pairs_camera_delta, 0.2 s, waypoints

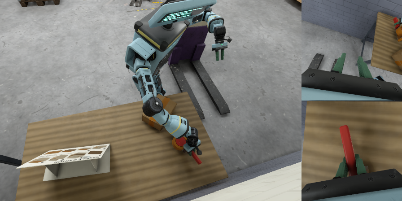R 290 371 1043, 15 76 63, -84 44 -32, 22. L 565 -341 1201, 18 93 33, -94 26 -23, 36. Base. Camera 1115, 5 -53 -84

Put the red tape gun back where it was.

R: position x=-1 y=+11 z=+19 rotation rx=+0.3 ry=-0.3 rz=+0.2 grip=-22 | L: position x=+0 y=-1 z=+0 rotation rx=-0.1 ry=+0.0 rz=+0.0 | base forward=+0 left=+0 turn_left=+0.0
